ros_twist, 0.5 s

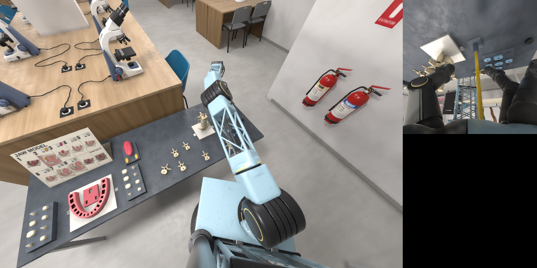R 835 218 192, -42 -12 -90, 23 -97 3, 67, tips 0 -47 176, 30 125 157, 0 44 178, -30 124 157. Camera 9 214 997, 54 9 -84, 16 -99 0

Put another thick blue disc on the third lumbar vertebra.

twist: {linear: {x: -0.029, y: -0.197, z: -0.103}, angular: {x: -0.01, y: 0.07, z: -0.60}}
gripper: {position: 0.068}
thumb: {thumb_x: 0.000, thumb_y: 0.000, thumb_z: 0.000}
index: {index_x: 0.000, index_y: 0.000, index_z: 0.000}
middle: {middle_x: 0.000, middle_y: 0.000, middle_z: 0.000}
ring: {ring_x: 0.000, ring_y: 0.000, ring_z: 0.000}
